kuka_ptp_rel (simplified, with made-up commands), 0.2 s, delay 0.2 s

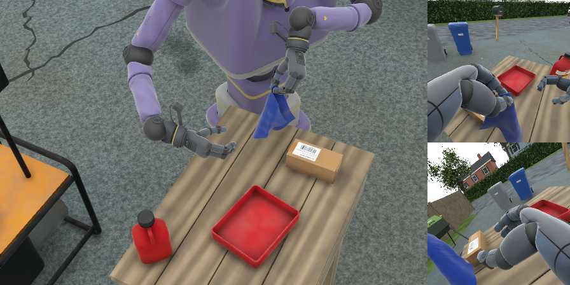R joints -13 36 20 93 113 -58 -4, 398 -379 946, 14 94 -31, 99 -14 0, 45, tips 28 9 106, 26 70 106, 7 70 106. L joints 55 -3 -72 101 20 -74 94, 393 -199 1042, -10 -61 -79, -99 14 2, 0, tips 27 -32 105, 26 -46 105, 7 -46 105. Torso joints 409. Camera 1289 -881 2112, -58 30 -75, 52 85 -6

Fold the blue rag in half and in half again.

R: GRIP(44.7)
